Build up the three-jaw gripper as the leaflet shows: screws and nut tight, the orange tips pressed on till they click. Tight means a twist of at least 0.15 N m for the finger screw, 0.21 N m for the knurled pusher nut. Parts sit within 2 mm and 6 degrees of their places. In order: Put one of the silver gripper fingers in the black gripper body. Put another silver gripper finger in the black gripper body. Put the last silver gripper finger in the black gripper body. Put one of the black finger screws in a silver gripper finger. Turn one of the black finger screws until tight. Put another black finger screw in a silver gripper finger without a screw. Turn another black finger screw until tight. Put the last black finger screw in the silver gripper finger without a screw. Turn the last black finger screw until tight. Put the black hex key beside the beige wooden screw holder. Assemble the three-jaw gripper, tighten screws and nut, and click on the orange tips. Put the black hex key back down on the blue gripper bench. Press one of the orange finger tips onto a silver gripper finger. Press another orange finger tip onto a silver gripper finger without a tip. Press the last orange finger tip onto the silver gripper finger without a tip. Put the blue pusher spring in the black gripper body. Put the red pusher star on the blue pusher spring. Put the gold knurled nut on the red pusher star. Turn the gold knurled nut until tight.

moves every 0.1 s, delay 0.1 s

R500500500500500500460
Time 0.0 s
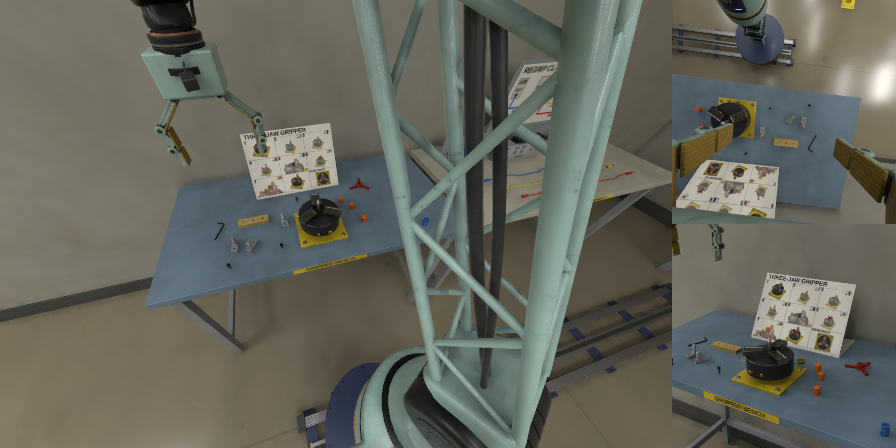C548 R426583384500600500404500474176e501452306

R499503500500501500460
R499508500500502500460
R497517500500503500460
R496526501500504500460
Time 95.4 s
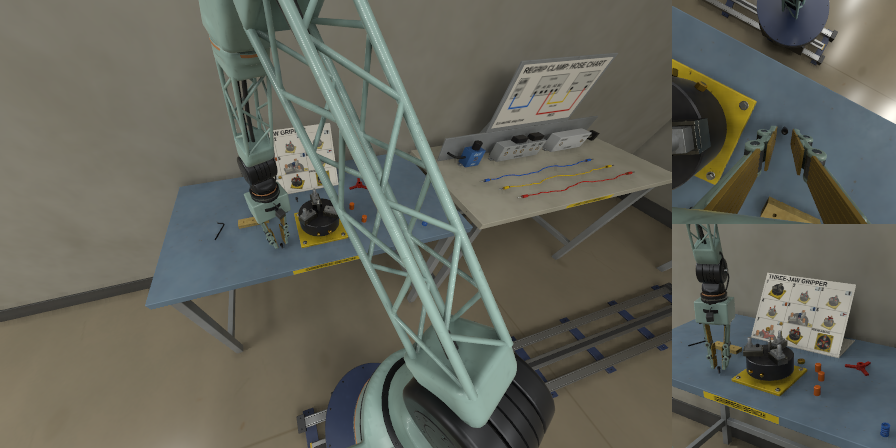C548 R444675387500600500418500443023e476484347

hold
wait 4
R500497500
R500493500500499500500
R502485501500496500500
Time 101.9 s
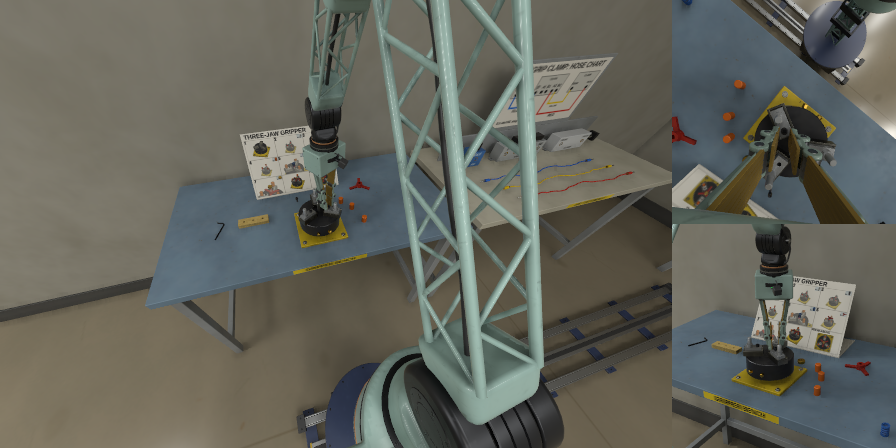C548 R490649414500600500437500422020e514469348

R498500497500461500500
R499501497500461500500
R500500496500461500500
R501500496500460500500
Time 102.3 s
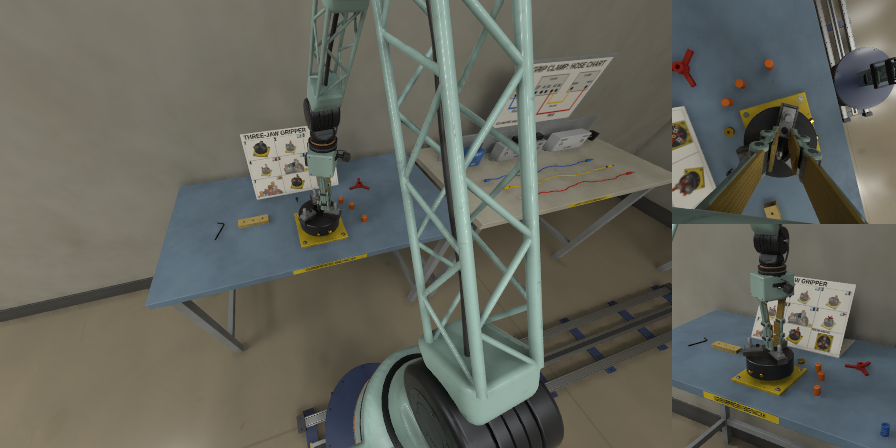C548 R489649413500600500493500400020e514469348

R501500496500461500500
R501500497500463500481
R501500499500477500500
R500500500500496500500
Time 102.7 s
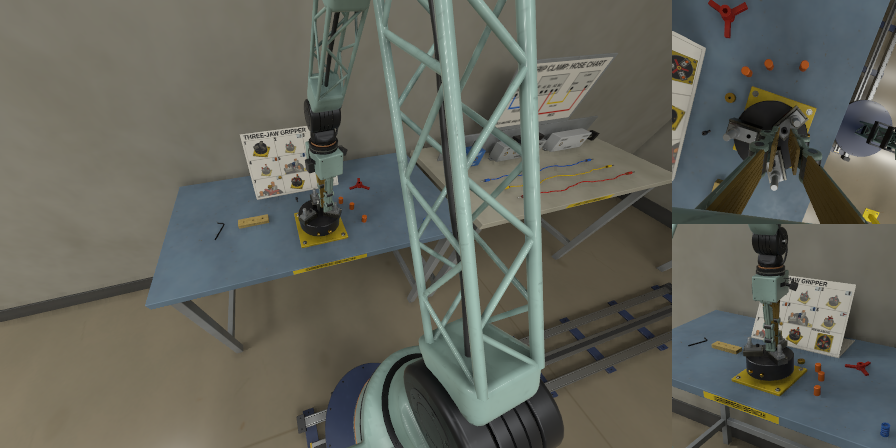C548 R490649411500600500551500414020e514468347

R499500502500517500500
R499500503500533500500
R499500503500539500500
R500500503500540500500
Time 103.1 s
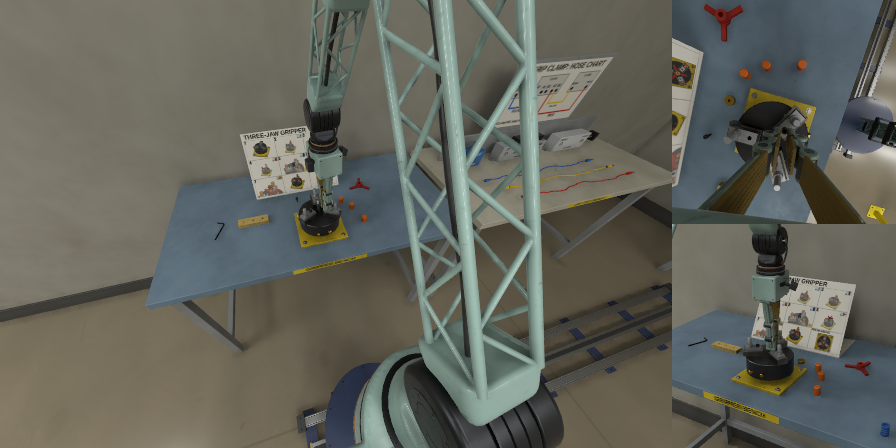C548 R490649412500600500534500406011e514468347

R500500503500539500500
R501500503501539501500
R501500503501540500500
R502500503500539500500
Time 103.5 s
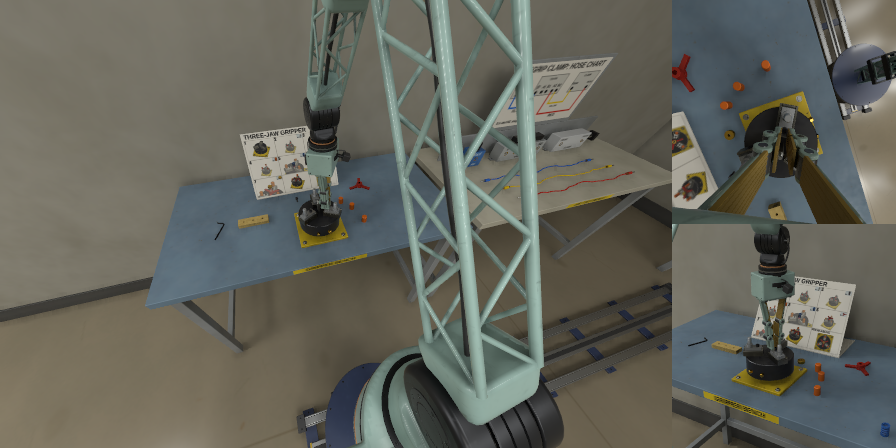C548 R489649413500600500473500404011e514469348

R502501502500539499500
R503501502501539500500
R502501501501537500514
R502501501500523500508
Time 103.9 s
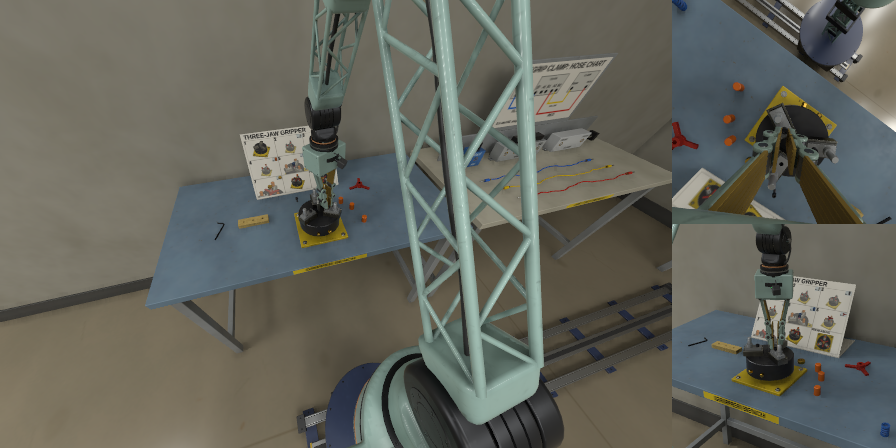C548 R490649415500600501418500442011e514469349

R500501500499504500500
R499501499500483500500
R498501498500467499500
R497501497500461499500
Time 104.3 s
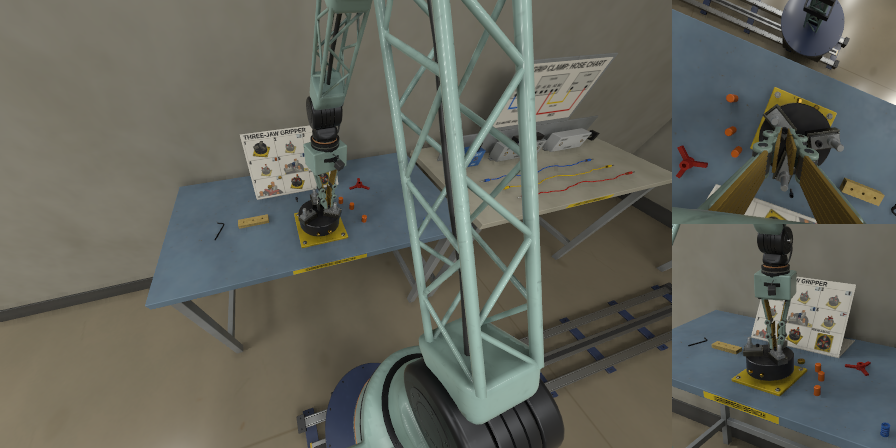C548 R490649414500600500421500439019e514469349

R497500498500460500500
R499499497500460500500
R499500497500461500500
R499500497500461500500
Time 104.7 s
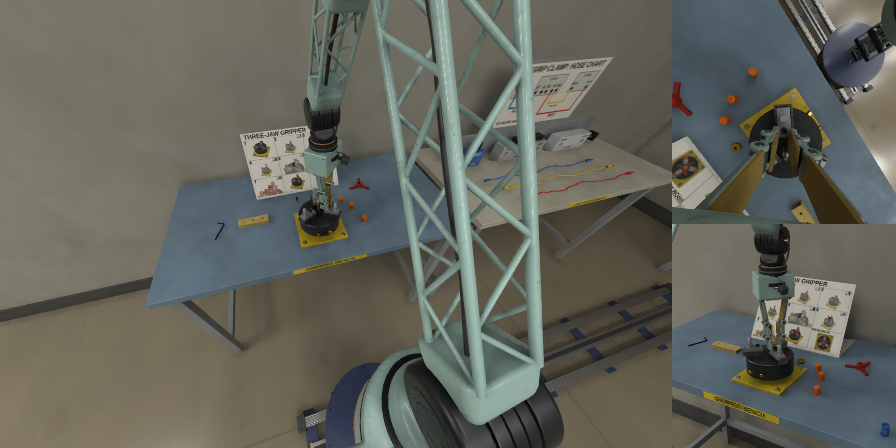C548 R490649413500600500464500407019e514469348

R500500496500461500500
R501500496500461500500
R501500496500461500500
R501500497500463500481
